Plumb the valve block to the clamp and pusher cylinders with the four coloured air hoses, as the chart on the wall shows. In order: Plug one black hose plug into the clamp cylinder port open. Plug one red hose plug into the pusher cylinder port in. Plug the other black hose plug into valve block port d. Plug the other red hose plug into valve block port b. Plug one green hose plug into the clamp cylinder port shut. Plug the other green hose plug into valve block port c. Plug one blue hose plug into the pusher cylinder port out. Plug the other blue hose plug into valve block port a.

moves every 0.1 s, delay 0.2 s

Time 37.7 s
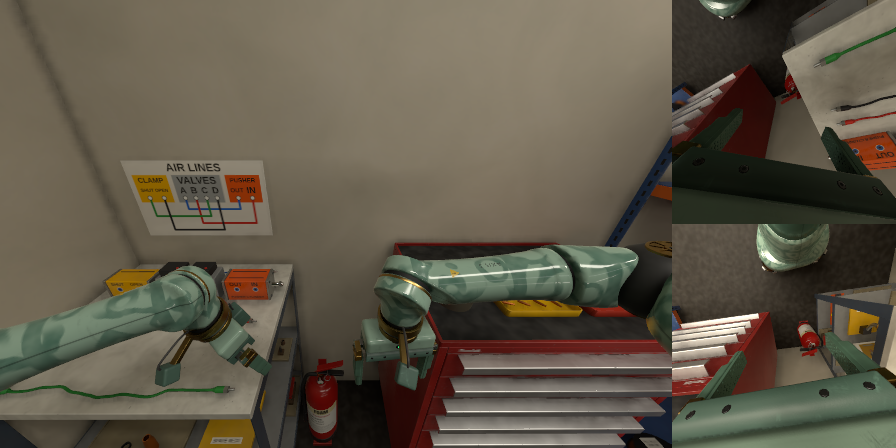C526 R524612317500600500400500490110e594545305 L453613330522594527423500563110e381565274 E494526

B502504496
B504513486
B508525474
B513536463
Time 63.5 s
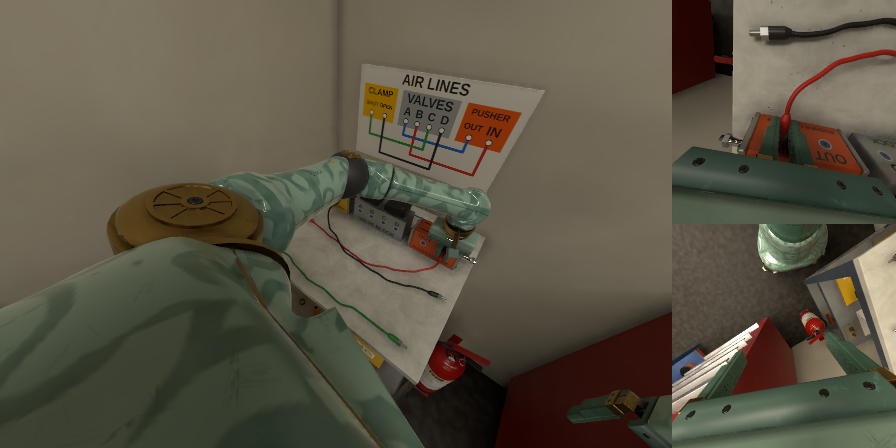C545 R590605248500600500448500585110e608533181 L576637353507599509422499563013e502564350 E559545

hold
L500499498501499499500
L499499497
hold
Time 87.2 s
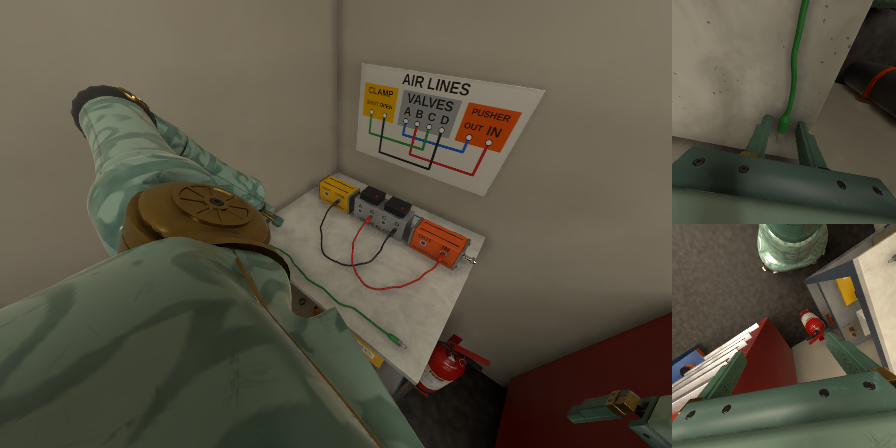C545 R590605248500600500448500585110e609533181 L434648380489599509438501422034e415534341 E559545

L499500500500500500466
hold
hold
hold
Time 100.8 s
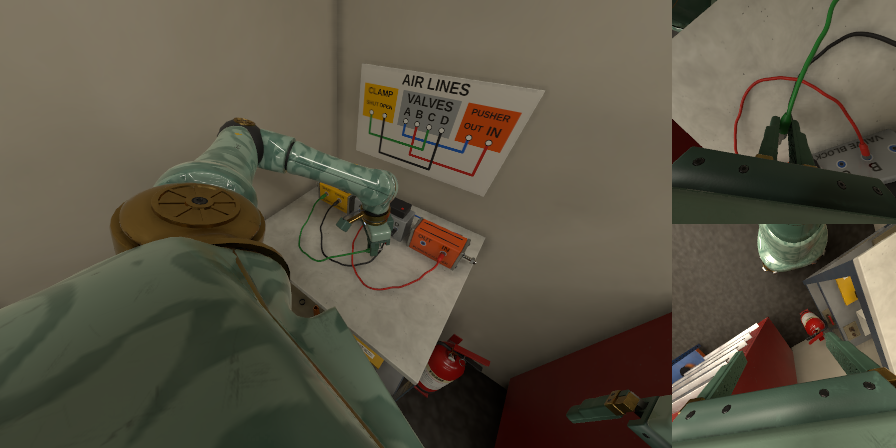C545 R590605248500600500448500585110e609533181 L524628354506600500477502597014e452552360 E559545

L509506536501472501500
L509512536501476501500
L509517534501482500500
L507518528501488500500
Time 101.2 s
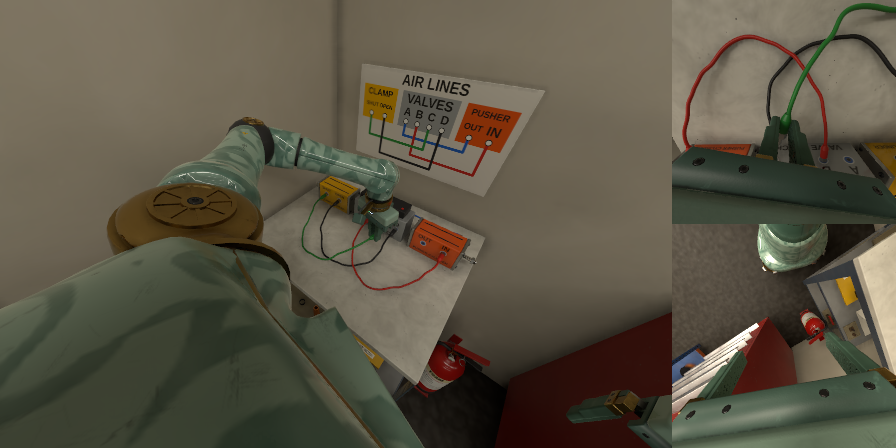C545 R590605248500600500448500585110e609533181 L528630368505600502438501578014e457553360 E559545

L505516521501493500500
L503509511501497500500
hold
hold
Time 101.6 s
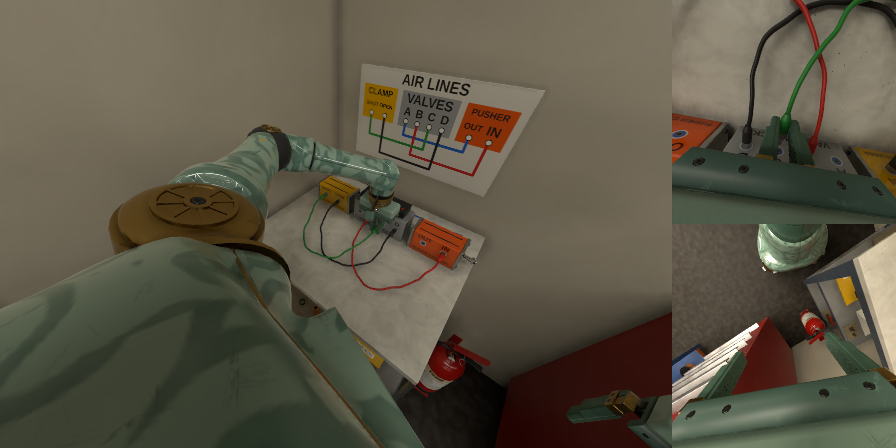C545 R590605248500600500448500585110e609533181 L531637381503600504423500564014e464556360 E559545

L499500499
hold
L500500500
hold
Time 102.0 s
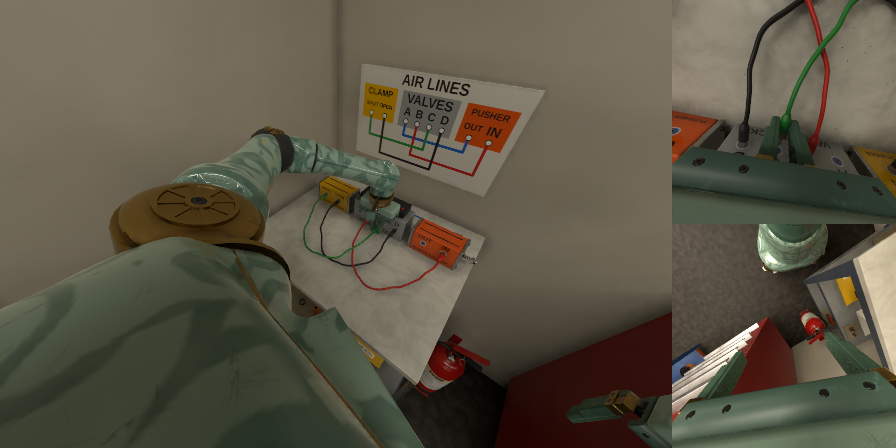C545 R590605248500600500448500585110e609533181 L531638381503600504422500563014e464557360 E559545

L502499501
L504499501
L504499502
L504499502
L504499503
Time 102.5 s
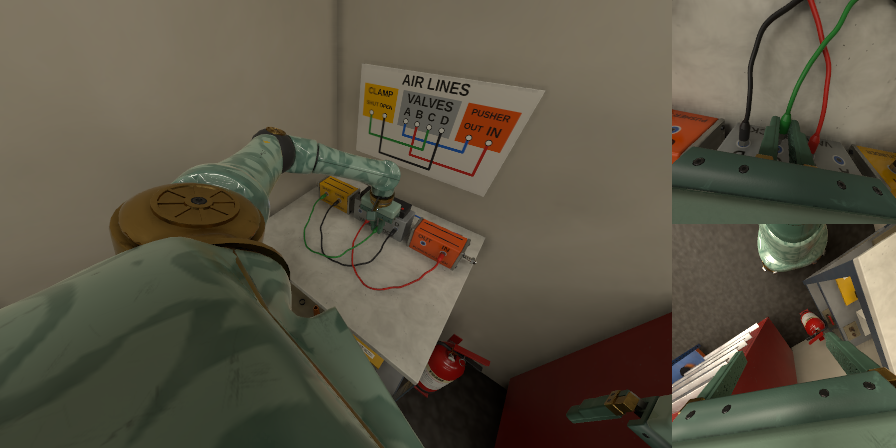C545 R590605248500600500448500585110e609533181 L532638382503600504422500563014e465557360 E559545

L503499504
L503499504500500499500
L504499504
L505499506
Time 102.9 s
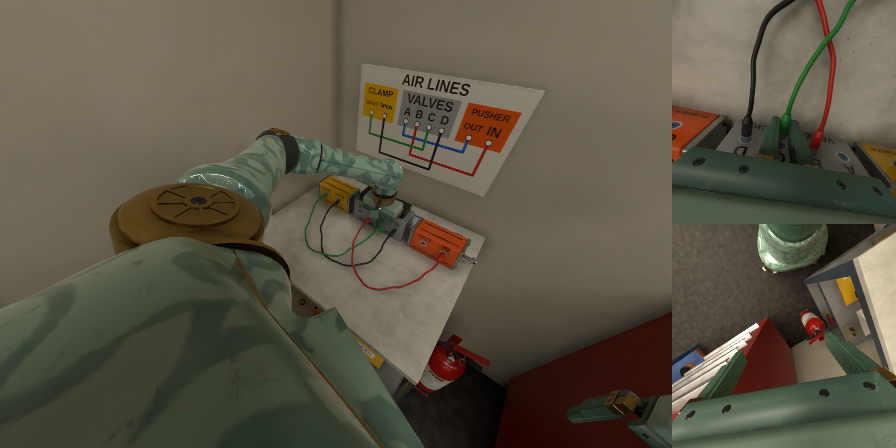C545 R590605248500600500448500585110e609533181 L534638383503600504423500563014e467558360 E559545

L506500508
L508500509
L501500501501500499500
hold
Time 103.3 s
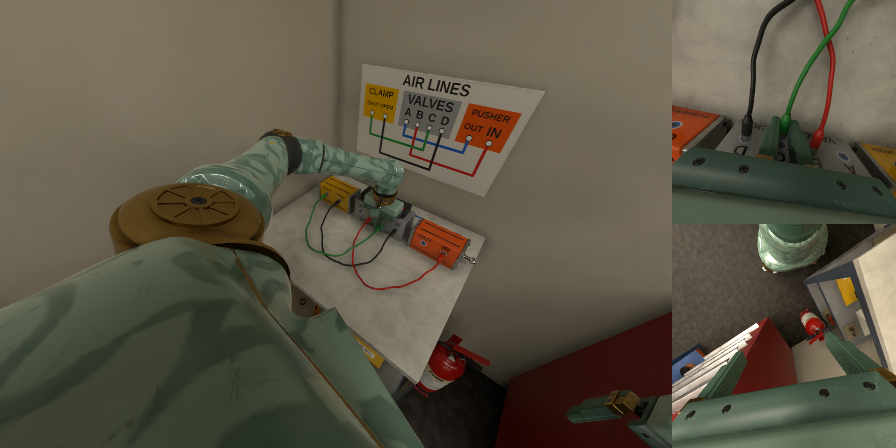C545 R590605249500600500448500585110e609533182 L534638384503600503423500564014e469558361 E559545

hold
hold
hold
hold
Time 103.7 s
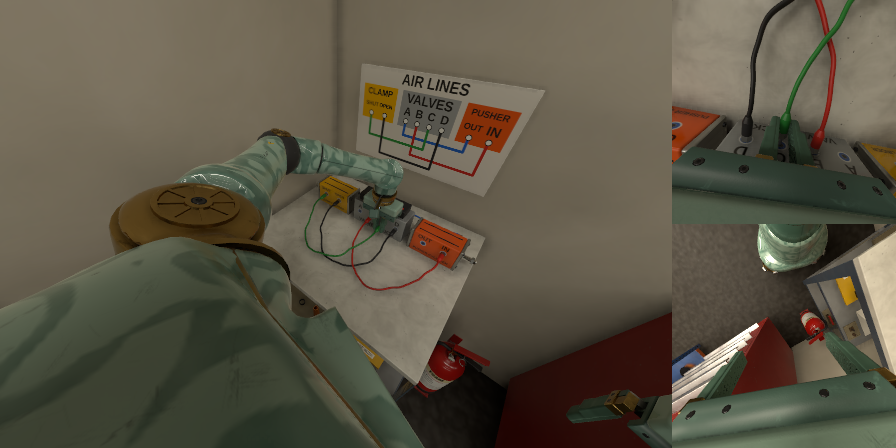C545 R590605248500600500448500585110e609533181 L534638383503600503423500564013e468558360 E559545

L500499500501499499500
L498498498
hold
L498499498
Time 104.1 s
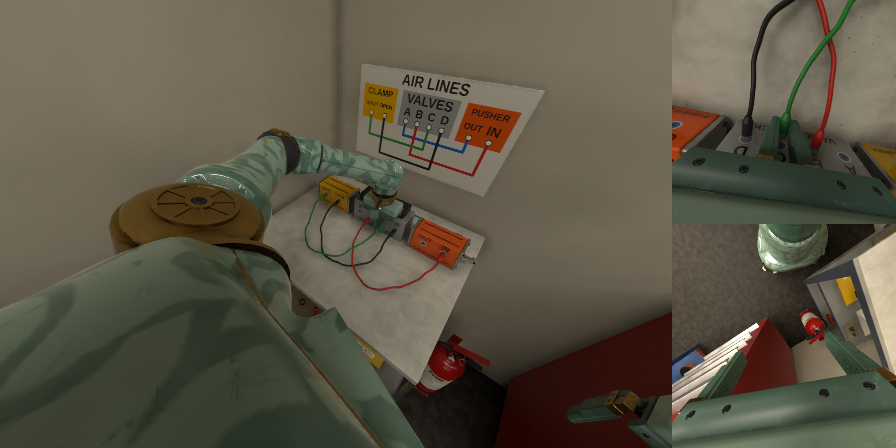C545 R590605248500600500448500585110e609533181 L534638383504600504423500563013e467558360 E559545

L499500499
hold
hold
hold
L499499500
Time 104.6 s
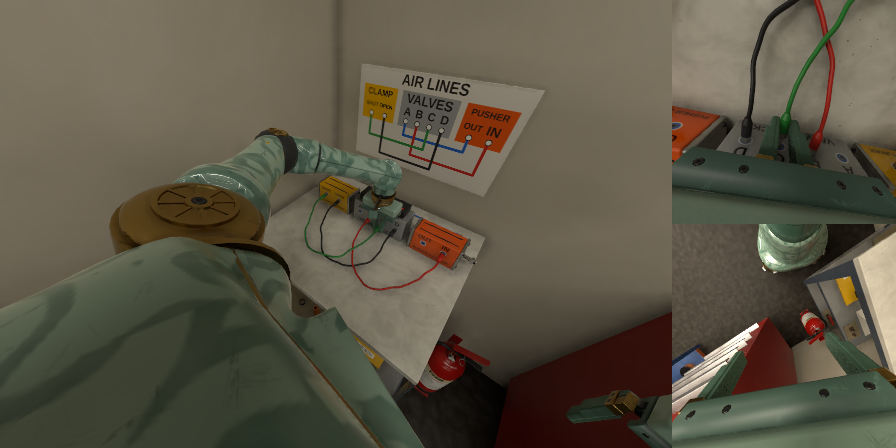C545 R590605248500600500448500585110e609533181 L533638383504600504422500563013e466557360 E559545

L499498501
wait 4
L500499501
L501499501
L502499501
